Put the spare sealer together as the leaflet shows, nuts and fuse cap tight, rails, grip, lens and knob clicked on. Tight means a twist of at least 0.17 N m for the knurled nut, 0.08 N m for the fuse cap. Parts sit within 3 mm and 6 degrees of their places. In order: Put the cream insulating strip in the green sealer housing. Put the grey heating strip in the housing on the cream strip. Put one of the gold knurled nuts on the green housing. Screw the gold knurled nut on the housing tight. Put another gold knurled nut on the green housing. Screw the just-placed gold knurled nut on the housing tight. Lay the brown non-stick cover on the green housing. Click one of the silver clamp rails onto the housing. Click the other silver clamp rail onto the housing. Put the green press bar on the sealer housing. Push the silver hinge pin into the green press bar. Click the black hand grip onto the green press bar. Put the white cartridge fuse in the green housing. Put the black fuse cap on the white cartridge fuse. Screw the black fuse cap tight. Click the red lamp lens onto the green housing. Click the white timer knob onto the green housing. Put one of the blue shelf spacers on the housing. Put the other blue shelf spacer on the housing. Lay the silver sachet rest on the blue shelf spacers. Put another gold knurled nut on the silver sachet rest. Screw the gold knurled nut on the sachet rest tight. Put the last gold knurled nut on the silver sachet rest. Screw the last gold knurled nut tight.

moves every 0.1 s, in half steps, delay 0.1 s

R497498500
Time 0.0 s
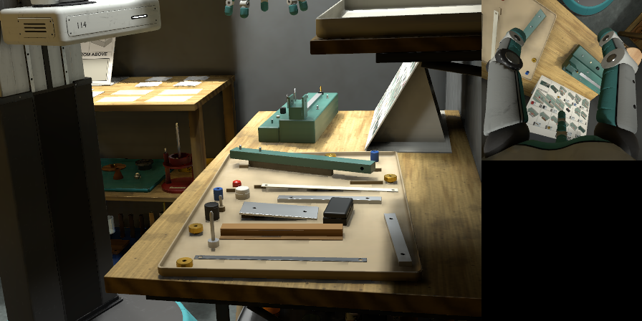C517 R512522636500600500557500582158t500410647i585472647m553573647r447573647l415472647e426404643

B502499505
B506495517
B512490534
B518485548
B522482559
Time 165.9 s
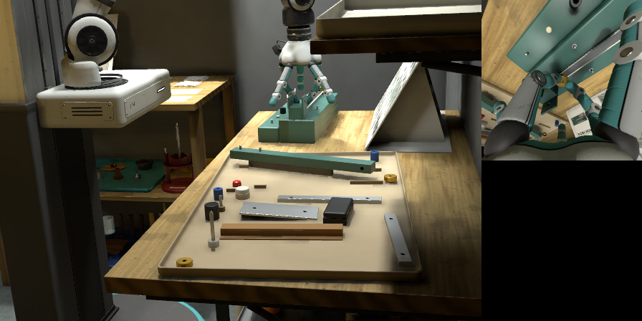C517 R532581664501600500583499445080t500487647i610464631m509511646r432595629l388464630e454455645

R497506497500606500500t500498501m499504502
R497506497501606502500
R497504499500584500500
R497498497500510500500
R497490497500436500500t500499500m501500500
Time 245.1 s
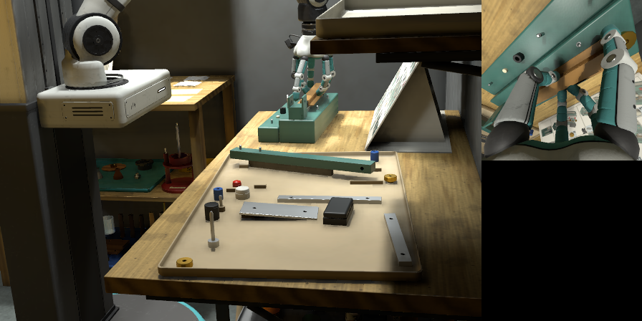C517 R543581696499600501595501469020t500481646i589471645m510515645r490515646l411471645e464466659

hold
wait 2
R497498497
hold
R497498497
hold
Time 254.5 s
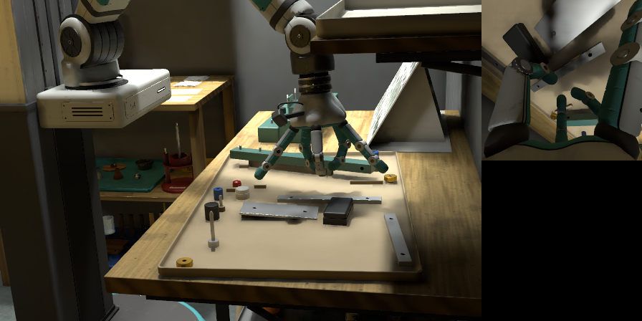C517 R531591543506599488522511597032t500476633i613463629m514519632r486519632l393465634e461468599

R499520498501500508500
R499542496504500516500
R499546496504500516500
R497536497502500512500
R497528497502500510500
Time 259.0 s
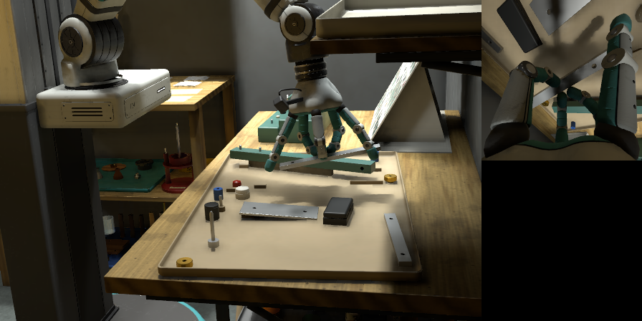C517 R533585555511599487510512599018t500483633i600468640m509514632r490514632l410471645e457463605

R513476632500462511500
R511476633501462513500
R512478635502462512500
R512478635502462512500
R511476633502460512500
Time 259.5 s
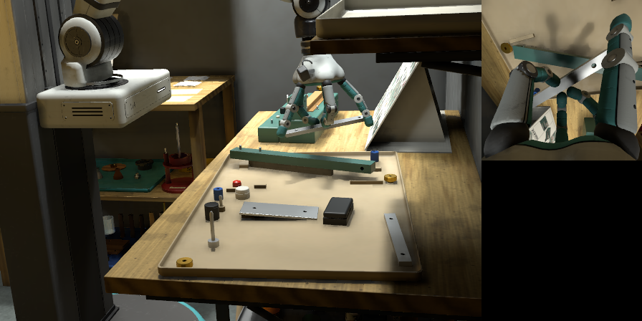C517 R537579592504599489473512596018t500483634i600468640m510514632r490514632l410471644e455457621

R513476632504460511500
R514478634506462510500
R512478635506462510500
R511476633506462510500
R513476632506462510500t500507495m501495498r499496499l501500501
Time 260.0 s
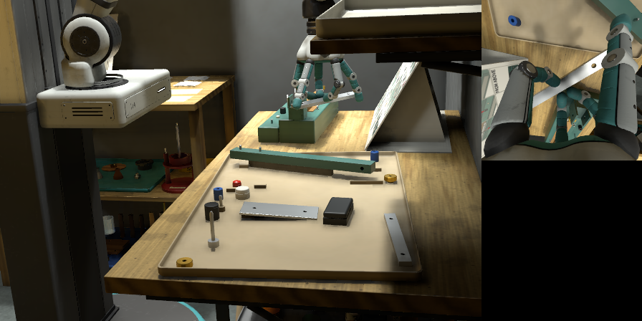C517 R541573632497600492436504577018t500483634i600468640m510513632r490514632l410471644e456456636

R513478632506462510500
R513478632506462510500
R514476634508462510500
R513476632510462509500
R511482629509462507500
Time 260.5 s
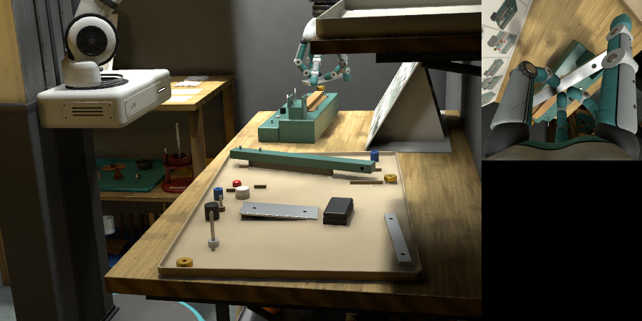C517 R545567669490599496413493549018t500483634i600468640m510513632r490514632l411471645e462461649

R509510612507468506500
R507540590507474506500
R504566548506486504500
R501576513
R499560498502500499500
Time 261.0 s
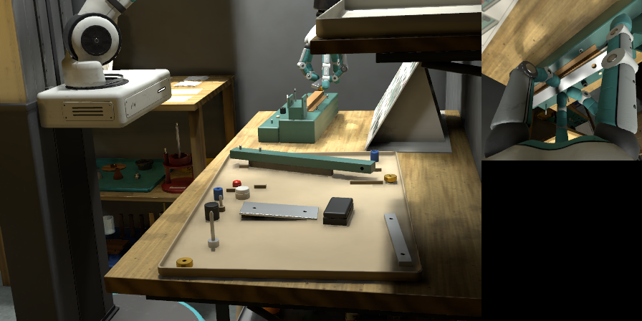C517 R547579689486599497406487531018t500483634i600468640m510513632r490514632l411471645e471471658

R499536496t500507494m502495498
R497516497
hold
hold
hold
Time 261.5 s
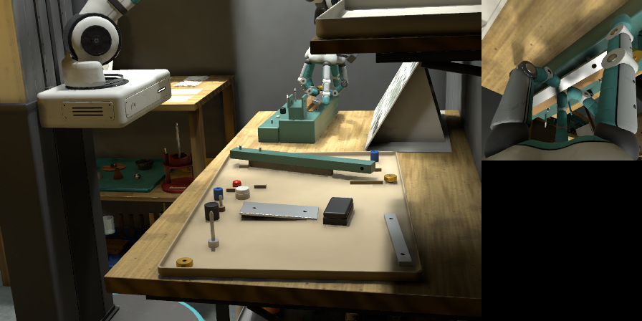C517 R547585689486599498406488531018t500483633i600468640m510514632r490514632l411471645e472473658

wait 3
R499496496
hold
Rt500508494r498496499
R497498499
hold
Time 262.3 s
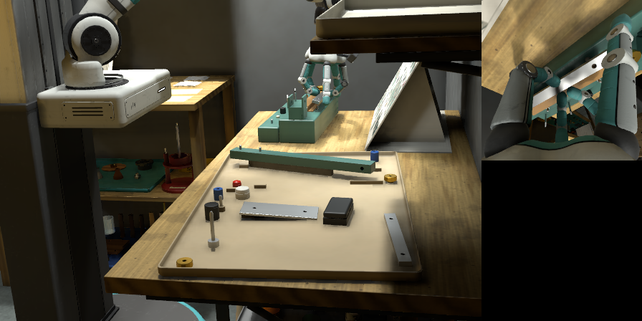C517 R547584688486599498406488531018t500483633i600468640m510514632r490514633l411471645e472472658

R497500499502500499500
R497504499506500498500
R497508499
R497510499
R497506499502500499500
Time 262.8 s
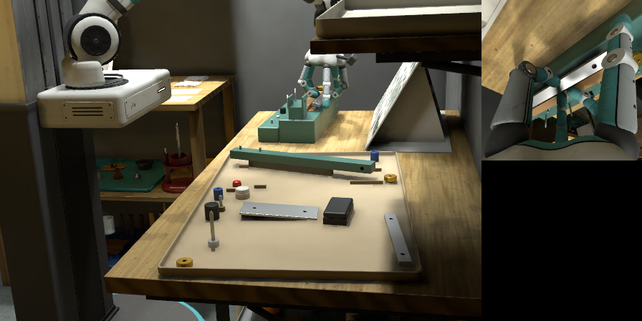C517 R547587689487599500406488531018t500483633i600468640m510514632r490514633l411471645e472473658

hold
hold
Rt500504497m501497499r499498499
Rt500500501m499500500r501500500
Rt500499501m500500499r500501500
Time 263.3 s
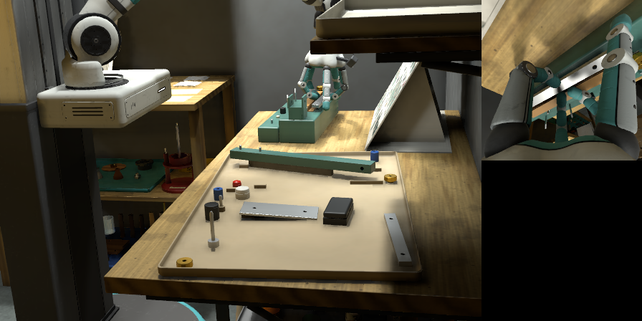C517 R547587689487599501406488531019t500483632i600468640m511514633r489514634l411471645e472472658

Rm500501499
Rt500498500m501501500r499501500
R497498499t500498500m501502500r498502500
Rt500497499m501502500r498502500
hold
Rm501501500
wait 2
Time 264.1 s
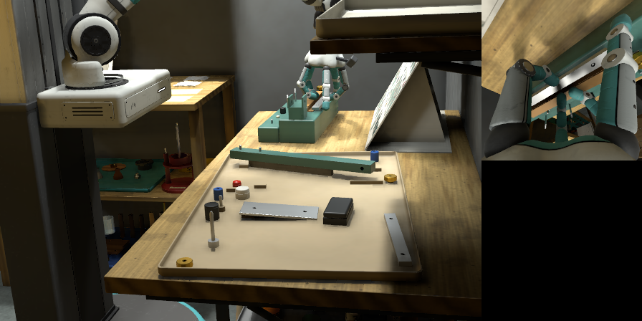C517 R547587689487599501406488531025t500479632i600468640m512517633r488516633l411471645e472472658

hold
R501494502500500494500
R502492506500500489500
R502490506500500489500i504499497l493498497
R502490506500500489500i507498495l487496492
R502490506499500487500i510497492l487496492
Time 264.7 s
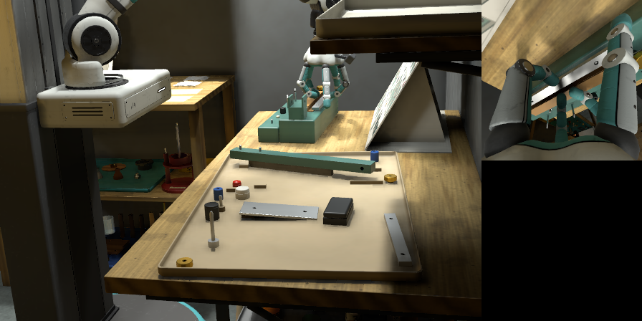C517 R548585690495600500405495531025t500479632i602467638m512517633r487517633l406469643e470470658

R502490506500500489500i509497492r500500499l487496491
R501492502500500494500l487496490
R500496500i504499496l491497493
Ri503499497l493498494
hold
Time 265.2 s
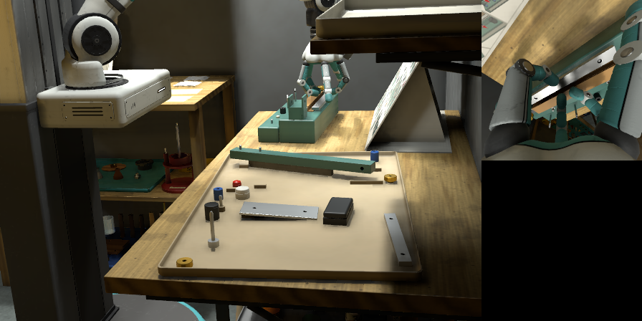C517 R549585691500600500405500531025t500479632i612464630m512517633r488516632l389464631e468468658

Rt500501500m499499500r501499500
Rt500505500m497496500r503497500
hold
Rt500504500m497496500r503496500
Rt500504500m497496500r503496500
Rt500504500m497496500r503496500
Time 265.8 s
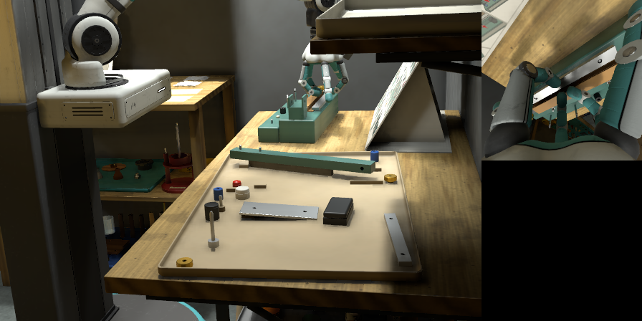C517 R549585691500600500405500531016t500484632i612464629m509513633r491513632l387463629e468468658

Rt500504500m497496500r503496500
Rt500505500m497495500r503496500
Rt500505501m497495500r503496500
Rt500505500m496495500r503496499
Rt500505500m495495501r504495501
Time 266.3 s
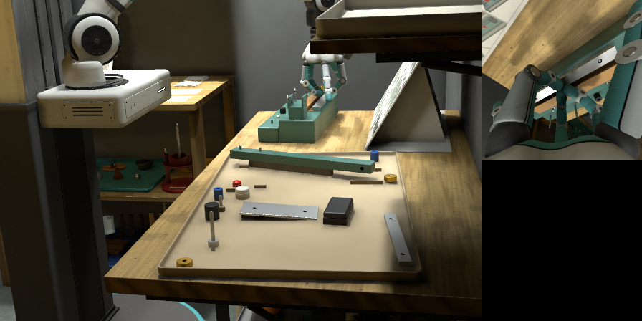C517 R549585691500600500405500531003t500491633i612464629m506507634r493508633l387463629e468468658

Rt500501499m497498498r502499499
Rt500506495i497501503m494494493r506495494l503501503
Rt500512490i495501504m490489489r509491489l506502505
Rt500515487i494502505m488487487r511488487l506502505
Ri494502505r511489488l506502505
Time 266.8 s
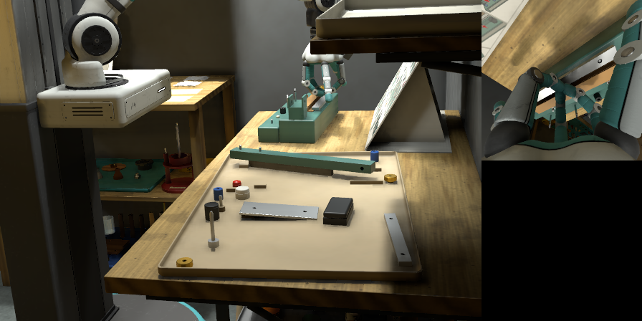C517 R549585691500600500405500531000t500494632i609464632m505504634r494505633l391465632e468468658

Ri494502505l506502505
R497498499i494502505l506502505
R497506499i494502504l506502504
R497514499i494502504l506502504
R497516499i494502504l507502504
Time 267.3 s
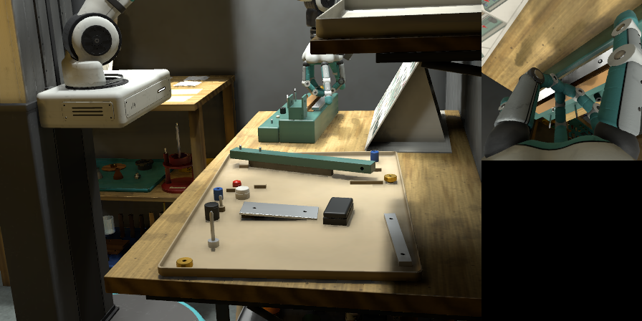C517 R549586691500600500405500531000t500494632i601467639m505504634r494504633l399467639e469469658

R497512499i493502504l507502504
R497508499i493502504l507502504
R497510499m489488488l506502503
R497510499i495502502
Rl503501501
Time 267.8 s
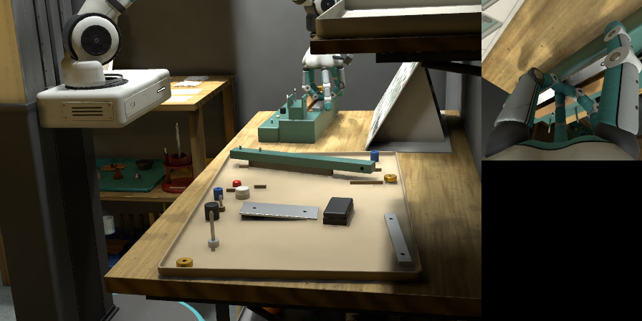C517 R549588691500600500405500531000t500494632i592470644m505504633r494504633l409470644e469470659

hold
hold
R497494499
R497478499
R497464499
R497462497
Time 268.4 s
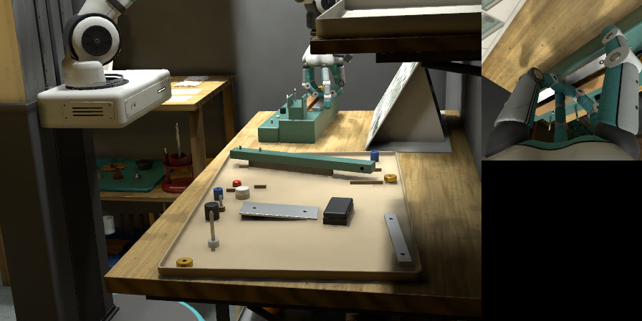C517 R549584691500600500405500531000t500494632i589471645m505504634r494504633l411471645e468468658

R497476497
hold
hold
R497476486500512500500t500513488m490489489r510491489
R493454466500528500500t500497503i506498497m500503503r500504503l494498497
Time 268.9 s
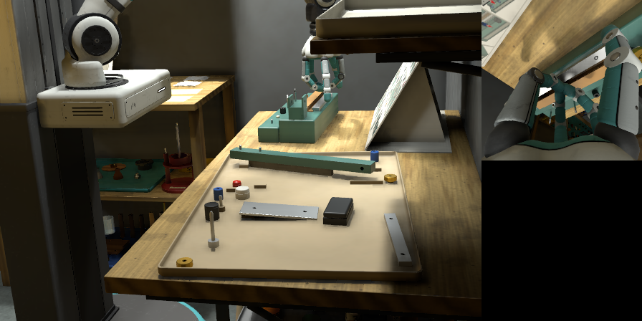C517 R549580690500600500406500534000t500494632i589471645m505504634r494504633l411471645e466466657

R484454431499556498500t500461516i513496493m523534516r481531515l487496492
R477466402499582498500t500431515i518494489m539557514r460560514l482494489
R475474387501594497500t500436510m536552510
R475480385501596497500t500458500i511496491m524534501l490497492
R474482383500598500500t500481497i508497493m514519496r488517496l492498494
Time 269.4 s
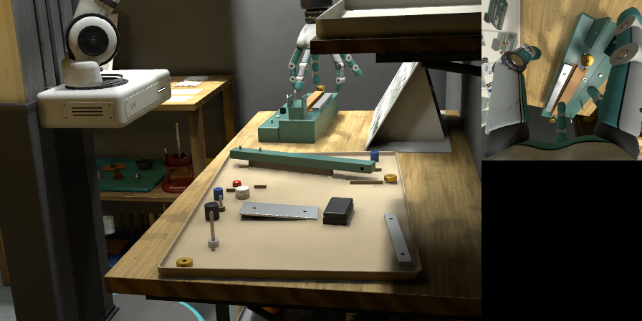C517 R544571668502600500445501584121t500430649i606466635m539554650r459556650l394465635e458458648

R474480383500598500500t500491498
R474480383499598498500
R475480385501598497500t500497500
R475480385501596497500t500499500r499501500
R474482383501596497500
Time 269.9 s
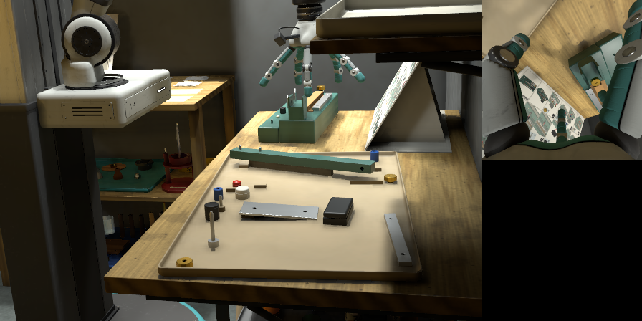C517 R536566633504600499544499590150t500416647i613463629m549567647r452566646l387464629e446451635

R474482383502598499500
R475480385502598499500
R475484387501594497500
R477490395501588497500
R482506421501566497500
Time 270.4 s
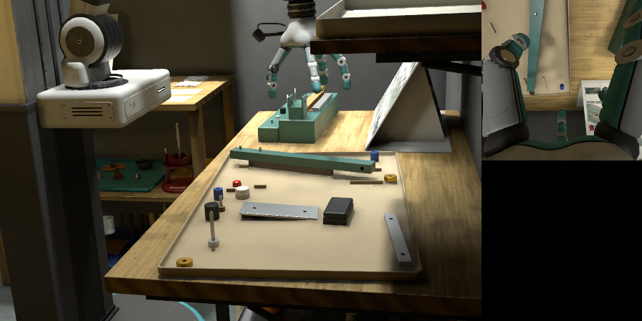C517 R530562605505600499596496529150t500417647i613463629m549567647r451567646l387464629e442449628

R487520451499540498500
R494518479500518500500
R498506494
hold
hold
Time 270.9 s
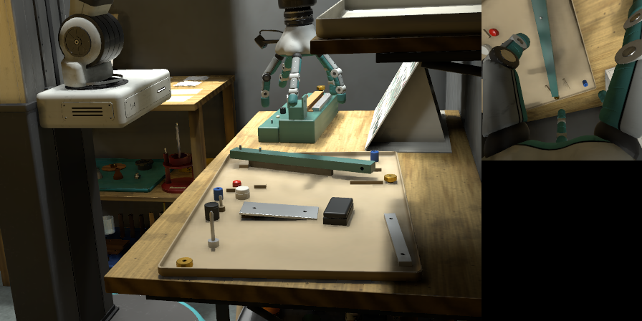C517 R528565596505600498600495503150t500417647i613463629m549567647r451567646l387464629e442450625

B500496500
B500484500
B500470501
B500464501
B500471501
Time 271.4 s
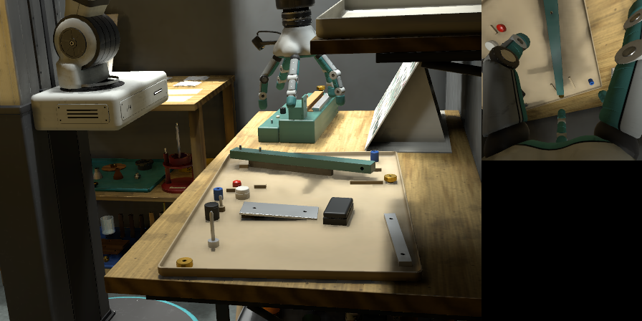C517 R526565588505600498600495503150t500417647i613463629m549567647r451567646l387464629e441450618

B500486500
hold
hold
hold
hold
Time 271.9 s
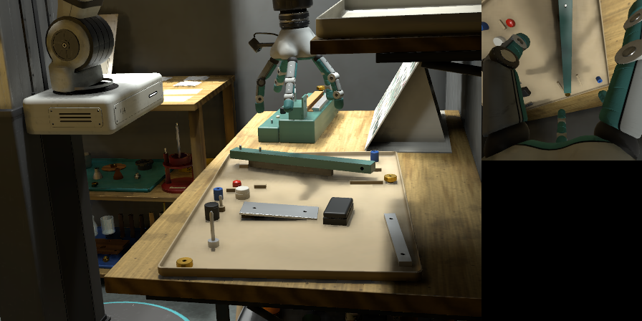C517 R525565583505600498600495503150t500417647i613463629m549567647r451567646l387464629e439450611

hold
hold
hold
hold
R497506499e500508500
R497520499e500522500
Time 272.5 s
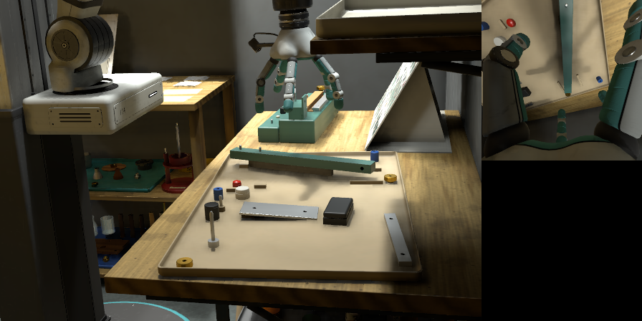C517 R525566583505600498600495503150t500417647i613463629m549567647r451567646l387464629e439450611

R497536499e502536499
R497548499e504542499
R497548499e504544499
R498542501e502542499
R498538501e500540500
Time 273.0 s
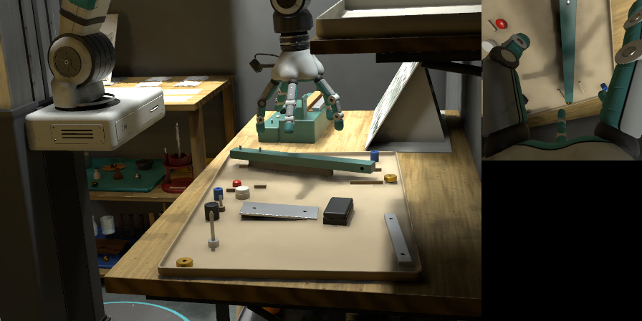C517 R525578583505600498600495503150t500417647i613463629m549567647r451567646l387464629e440462611

R497536499e500540500
R499538498e500540500
R499534498e498540501
R497522499e494536502
hold
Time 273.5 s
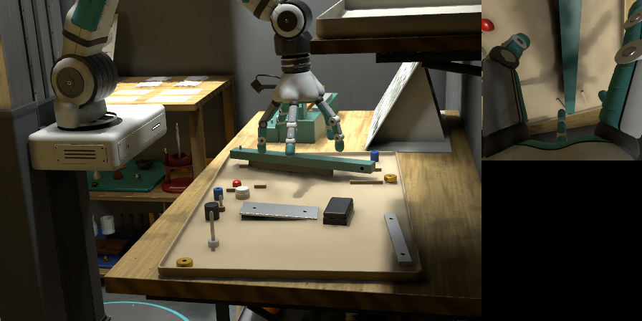C517 R525588583505600498600495503150t500417647i613463629m549567647r451567646l387464629e440470611

hold
hold
hold
hold
R499500475501520497500
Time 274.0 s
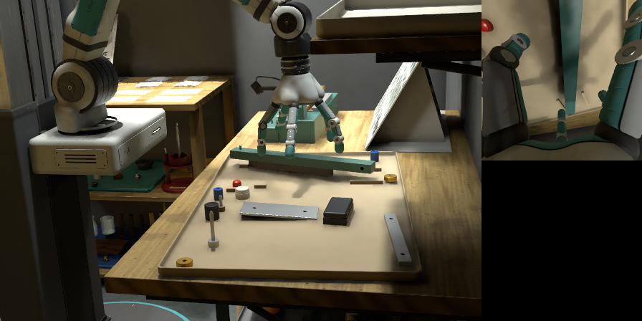C517 R525588583505600498600495503150t500417647i613463629m549567647r451567646l387464629e439473611

R501498446502544493500
R502496416503566490500
R502496394505584490500
R504496383506592487500
R503496381508594486500
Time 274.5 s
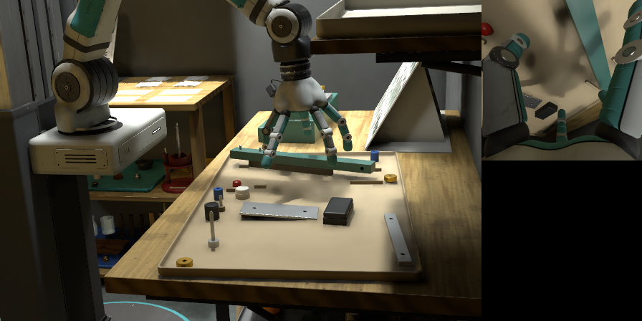C517 R526587562510599497585489449150t500417647i613463629m549567647r451567646l387464629e440474606

R501496382509594486500
R503496381509594486500
R503496381511594483500
R503496381512592482500
R504496383515592483500
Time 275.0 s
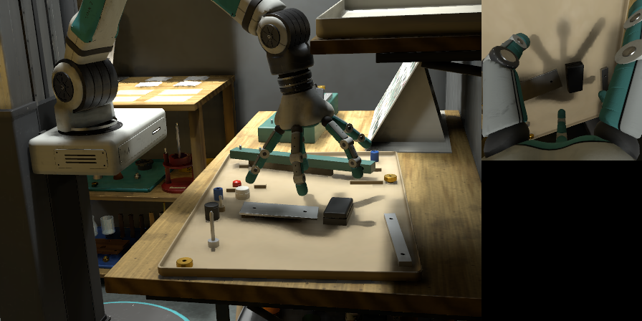C517 R527587529520598493511491401150t500417647i613463629m549567647r451567646l387464629e444479593

R502496383517592483500
R502496383518592480500
R504496383520592479500
R505498385523588481500
R504504393522580485500
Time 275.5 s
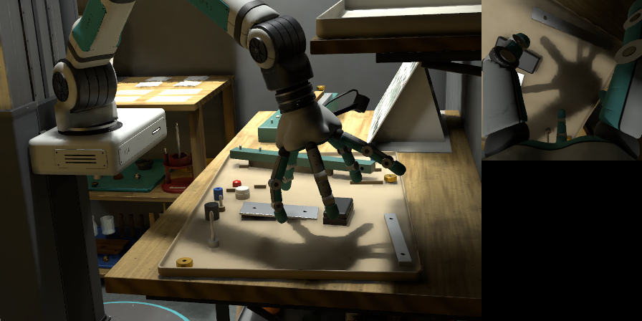C517 R528586494530595490426516435150t500417647i613463629m549567647r451567646l387464629e448492573

R503516424516560492500
R500526457511536500500
R500518483503516503500
hold
hold
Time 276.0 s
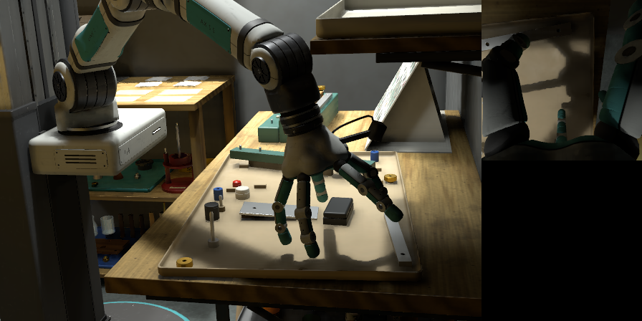C517 R528591481528595489410523464150t500417647i613463629m549567647r451567646l387464629e451501566

hold
hold
hold
R501498504
hold
R500498504
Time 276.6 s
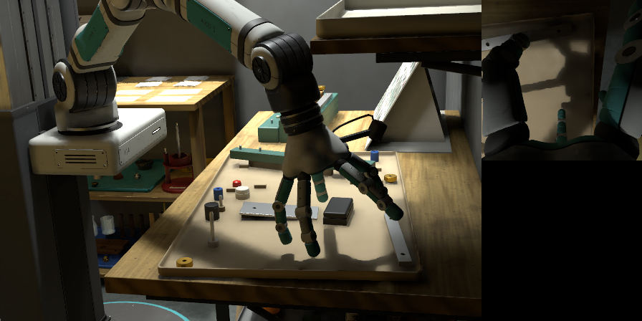C517 R529591482528595489410522463150t500417647i613463629m549567647r451567646l387464629e451501566

hold
R499496503
hold
Rt500489497m506509497r494508497l498499497
Rt500488496m508511495r492511495
Rt500489496m508511495r492511495l499499498
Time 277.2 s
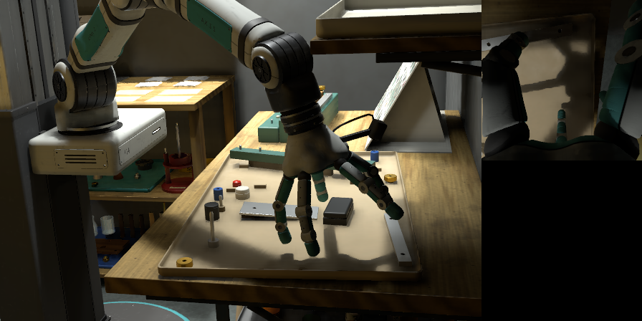C517 R529590482528595489410522463158t500412646i613463629m552571646r449570646l387464628e451501566

Rt500492497m508511494r492511494l502500501
Rt500494497m508511493r492511493
Rt500494497m507511492r493511492
Rt500496498m507510492r493510492
Rm506509492r494508493
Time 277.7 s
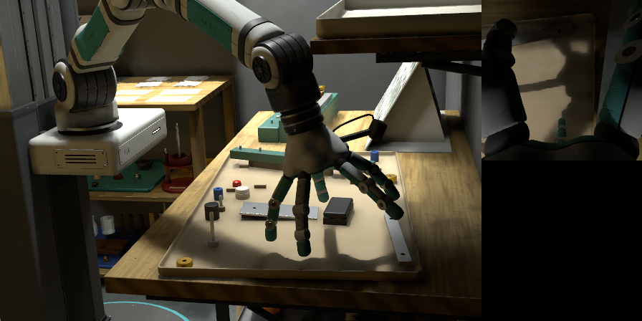C517 R529590482528595489410522463158t500399640i613463629m563587636r437587636l389464630e451501566

Rm505506494
Rr497504496
hold
hold
Rt500490493
Rt500501500
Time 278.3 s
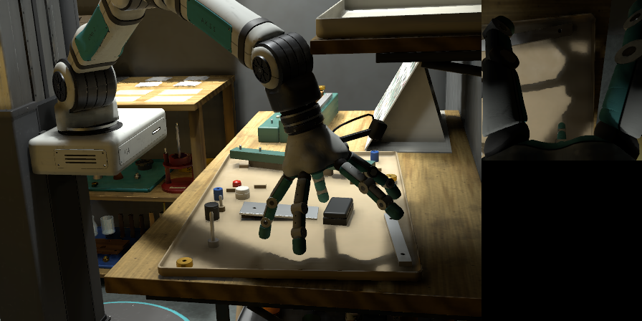C517 R529590482528595489410522463158t500396639i613463629m568593630r433593631l389464630e451501566

Rt500502501
hold
hold
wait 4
Rt500489493
Rt500500501
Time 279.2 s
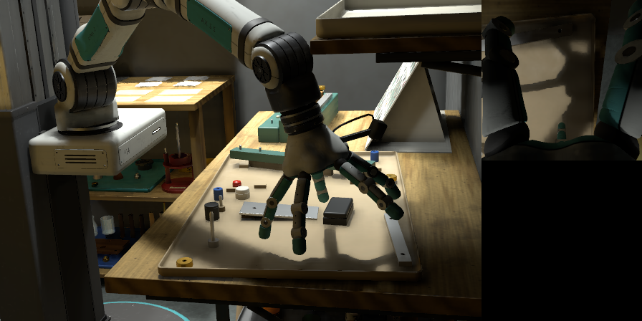C517 R529590482528595489410522463158t500396639i613463629m568593630r433593631l389464630e451501566

Rt500502501
hold
hold
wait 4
R501512502503500507500
R503526503504500516500
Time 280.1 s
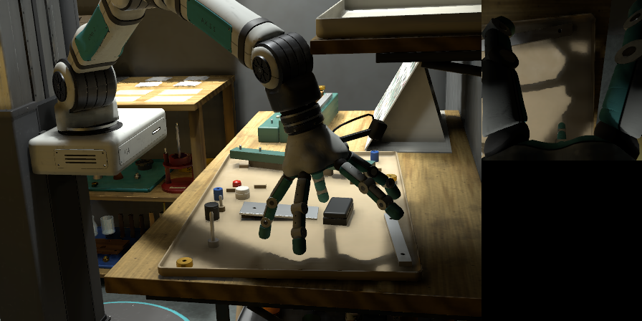C517 R529591482526596490409521463158t500398640i613463629m568593630r433593631l389464630e452502565

R505528502504500516500
R503518501503500514500
R498510501502502512500
R499506503501502508500
R499504503501500508500
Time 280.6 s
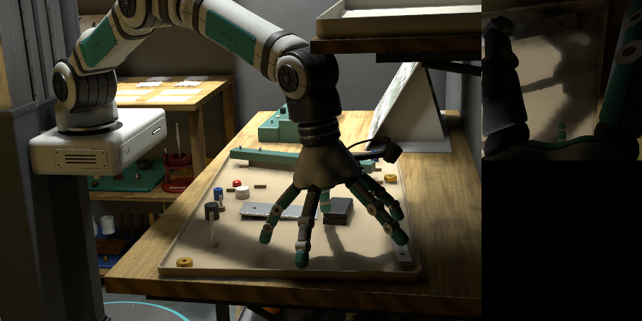C517 R529597482514599493407511464158t500398640i613463629m568593630r433593631l389464630e457510563

R499506503501500508500
R501506502503500507500
R501504502503500507500
R500504500501500508500
R498504501501500508500
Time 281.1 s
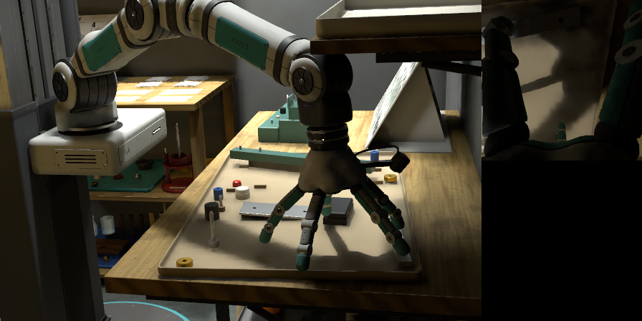C517 R529599482507600495407505465158t500398640i613463629m568593630r433593631l389464630e459515562

R498506501501500508500
R499506503500500506500l498500499
R501508502500500506500l498501499
R501508502500500506500
R499504503500500504500l501502502
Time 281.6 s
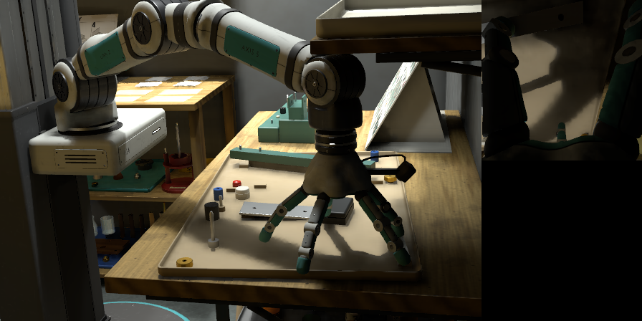C517 R529601482500600497406499465158t500398640i613463629m568593630r433593631l386463627e462523560

R496502501t500498499l503502503
R489502500t500498499l503501502
R479502502l502500501
R473500502l504500502
R472502500l504501503
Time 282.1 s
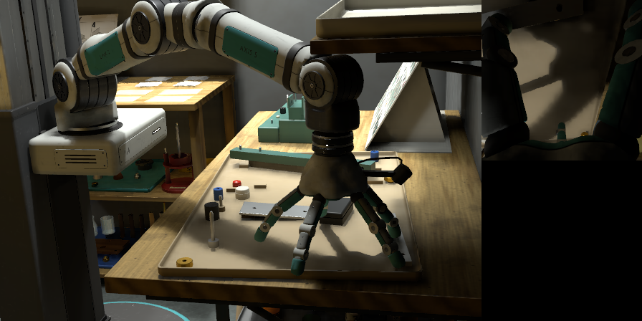C517 R527601483499600498406499465158t500395638i613463629m568593630r433593631l387463628e462521560

R472502500t500499500
R471504498l503504503
R474502499l502506503
R475496501l499502500
R475494501l498499499
